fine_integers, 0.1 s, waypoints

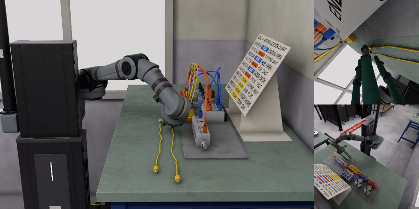R -53 -485 908, 88 2 -47, -47 0 -88, 52. Base. Camera -1587 -400 1444, 96 -2 -29, -2 -100 -1
-5334,-48530,90835,-15673,15416,-9188,5161,0,0,0

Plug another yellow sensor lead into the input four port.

-4690,-48509,89024,-15841,15356,-9181,2762,58,1,0
